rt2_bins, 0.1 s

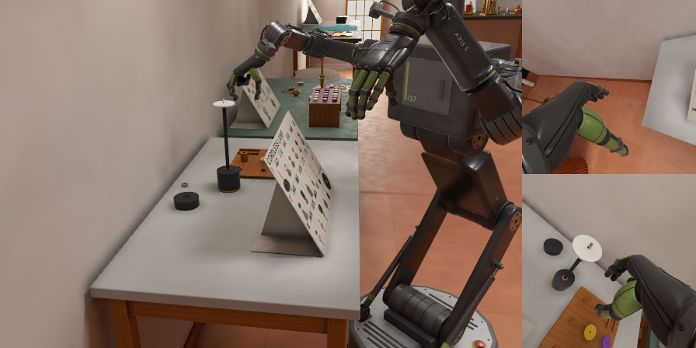R 402 -477 299, 1 -1 -100, 78 -62 1, 55, tips 15 12 125, 24 81 125, 7 82 125, -10 40 66, -21 39 60. L 548 214 437, 0 0 -100, -100 0 0, 96, tips 15 12 123, 21 -106 124, 4 -106 125, -13 -107 122, -28 -104 102. Base. Camera 1267 873 708, -51 -76 -40, -82 57 -3

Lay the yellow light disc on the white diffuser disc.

0 118 121 114 129 129 124 119 128 125 128 128 131 129 129 131 129 128 129 129 128 128 128 128 128 128 128 128 128 0 128 128 128 128 128 128 128 128 128 128 128 128 128 128 128 128 128 128
